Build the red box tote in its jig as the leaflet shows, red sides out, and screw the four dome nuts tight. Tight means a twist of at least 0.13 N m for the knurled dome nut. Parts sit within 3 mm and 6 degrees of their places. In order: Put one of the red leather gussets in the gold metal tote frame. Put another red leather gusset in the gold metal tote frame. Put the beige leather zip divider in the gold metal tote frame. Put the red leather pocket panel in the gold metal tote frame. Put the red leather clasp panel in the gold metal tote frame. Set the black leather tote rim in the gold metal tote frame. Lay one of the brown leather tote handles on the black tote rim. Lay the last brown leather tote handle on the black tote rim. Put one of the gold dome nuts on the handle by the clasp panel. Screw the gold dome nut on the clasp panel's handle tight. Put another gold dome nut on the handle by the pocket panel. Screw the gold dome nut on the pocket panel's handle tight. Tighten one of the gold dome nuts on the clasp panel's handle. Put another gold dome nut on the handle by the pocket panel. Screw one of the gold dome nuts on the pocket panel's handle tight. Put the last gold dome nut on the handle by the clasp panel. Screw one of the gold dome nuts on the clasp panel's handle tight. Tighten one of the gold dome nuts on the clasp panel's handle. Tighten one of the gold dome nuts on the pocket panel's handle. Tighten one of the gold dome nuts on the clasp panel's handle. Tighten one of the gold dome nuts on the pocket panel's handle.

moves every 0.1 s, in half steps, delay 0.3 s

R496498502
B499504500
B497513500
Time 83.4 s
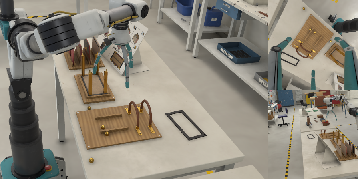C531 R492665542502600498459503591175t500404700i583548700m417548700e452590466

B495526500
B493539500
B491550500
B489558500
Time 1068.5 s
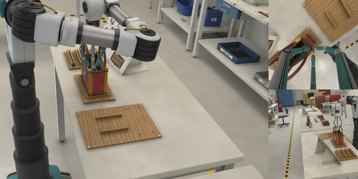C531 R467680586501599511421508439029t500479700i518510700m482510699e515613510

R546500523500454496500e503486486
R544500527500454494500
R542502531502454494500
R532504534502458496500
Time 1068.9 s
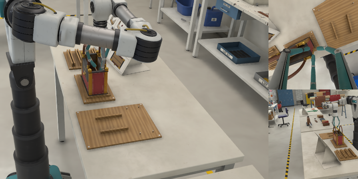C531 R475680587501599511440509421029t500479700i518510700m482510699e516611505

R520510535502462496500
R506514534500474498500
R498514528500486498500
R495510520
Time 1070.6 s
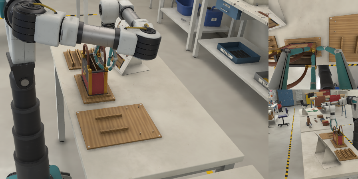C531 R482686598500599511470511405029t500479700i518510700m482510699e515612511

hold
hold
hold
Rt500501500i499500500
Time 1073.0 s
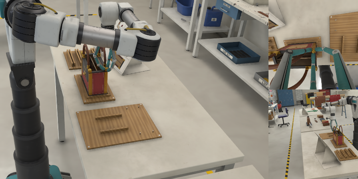C531 R482688598500599511467511406013t500488699i512507700m489506698e515614511

R496498500500522502500t500512496
Rt500511496i483492493
Ri484493494m511493495
R496498500500500500500
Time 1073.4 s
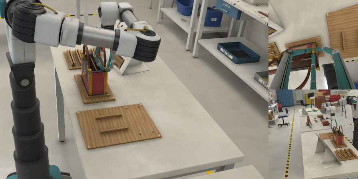C531 R482688597501599511454510412013t500488699i512506699m489507698e515614511

Rt500510497i485494494m510493496
R496498500500510500500i484494494
R496498502500528502500m511493496
R496498502500534502500
R496498502500526502500
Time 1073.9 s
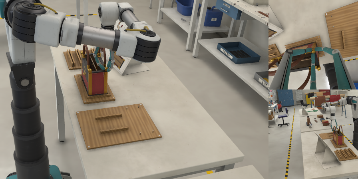C531 R482688597501599511451510413013t500488699i512506699m489506698e515614511

Rt500509497i484496494m509493496
R496498500
Rt500510497i481496494m509491496
Rt500511496i479495493m511490495
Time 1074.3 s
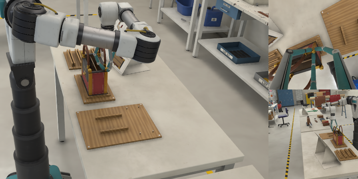C531 R482688597502599511439510422012t500488699i513505699m490507698e515615511

R496498500500504500500t500513495i477494492m513488494
R496498500500520502500i478495492m513489494
R496498500500534504500
R496498500500532504500i477496492m514488494
R496498500500520502500i476496491m514487493
Rt501513495i475496491m514486493
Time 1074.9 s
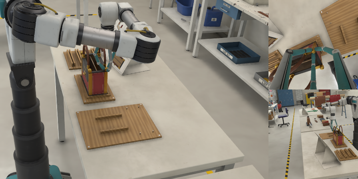C531 R482688597502599511436510424012t500489699i513505699m490507698e515615511

Ri475497491
Rt501513495m514485493
Rt501514495i474497491
R496498500500512500500t501514495i473497490m515484492
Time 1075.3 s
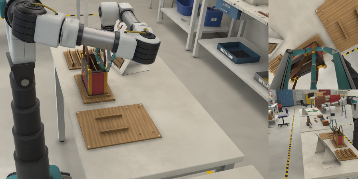C531 R482688596502599511426509433012t500489698i513504699m490507698e515616511

R496500500500528502500
R496500500500536502500t501514495i473498490
R494500500500528502500
Rt501514495i472500490m514483492
hold
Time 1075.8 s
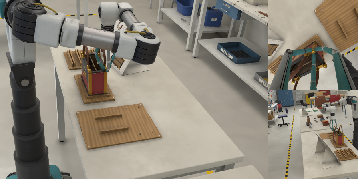C531 R482688596502599511423509437012t500489698i513504699m490507698e515616511

Rt501514495i471501490m513481492
Rt501512496i483491493m511491495
R498498498i503488501m513501497
Rt500505499i511492504m505507500
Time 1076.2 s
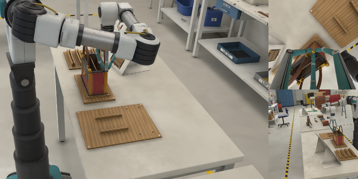C531 R481688596502599511416508447007t500491698i505510697m492502697e515617511

Rt500503500i513494505m502508502
Rt500501500i515496505m499509502
Rt500501500m500509502
Rt500501500i514497505m499510502
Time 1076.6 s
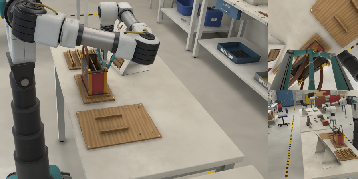C531 R481688597502599511415508447005t500494697i488506692m496493695e515617511

Rt500501500i515498505m499510503
Ri513497504m499509502
Rt500501500i512497504m499508502
hold
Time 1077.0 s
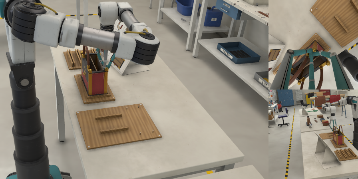C531 R481688597502599511415508447004t500492698i492506694m494495696e515617511

hold
R500502496t500501500i511497504m501505501
R496500496i509500504m501505501
R494500496t500499500i511500504m500505501
R492498497t500498500i512501503
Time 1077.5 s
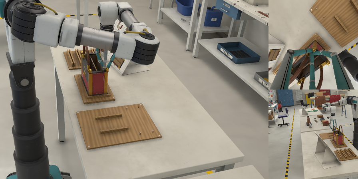C531 R481688597502599511415508447005t500492699i496507695m491500698e515617510

R492496497t500494500i515503503m496506500
R494494496t500498500i509499502m498502501
R494494498t500494499i512500501m494504500
R492494501t500497499i505499500m498502500
